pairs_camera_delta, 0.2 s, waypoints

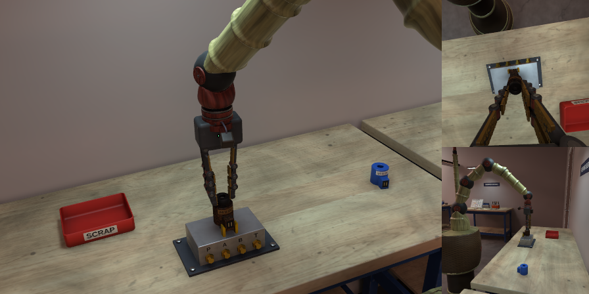R 2 97 1042, 5 88 47, -96 17 -21, 30. Camera 720, -5 -89 -46

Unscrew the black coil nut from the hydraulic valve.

position x=+2 y=+1 z=-3 rotation rx=-1.9 ry=-24.8 rz=-12.9 grip=-11
